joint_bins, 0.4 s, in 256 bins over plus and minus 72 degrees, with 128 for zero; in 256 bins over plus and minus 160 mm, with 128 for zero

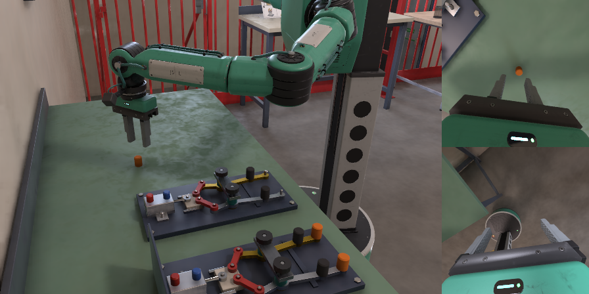R joints 94 64 -67 120 -74 112 -116, 457 -322 1143, -1 0 -100, -9 -100 0, 110. L joints 73 61 -71 83 82 -94 -105, 630 474 940, -1 0 -100, 81 -59 -1, 42. Torso joints 627. Base. Camera 472 1393 1397, -5 -88 -47, -100 6 0

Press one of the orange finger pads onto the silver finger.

128 128 128 128 128 128 128 255 125 125 127 125 126 132 127 98 128 128 128 128
